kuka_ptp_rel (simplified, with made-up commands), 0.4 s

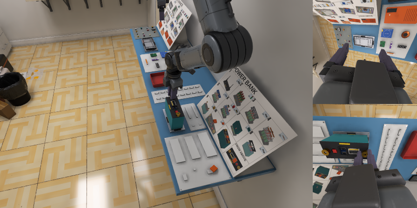R joints -5 53 -75 112 -13 -58 -84, 81 -212 949, 0 0 -100, 7 100 0, 17. L joints -24 29 -12 125 5 -90 -8, 325 329 1114, 20 30 -93, -41 -84 -35, 94. Torso joints 757. Base. Camera -316 -783 1622, 32 60 -73, 88 -48 0

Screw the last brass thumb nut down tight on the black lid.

R: PTP_REL {A1 -11.65, A2 -2.64, A3 13.47, A4 -0.07, A5 1.88, A6 -0.61, A7 32.75}
R: GRIP(0.0)
L: PTP_REL {A1 -0.03, A2 -0.01, A3 0.06, A4 0.02, A5 0.00, A6 0.00, A7 -0.05}
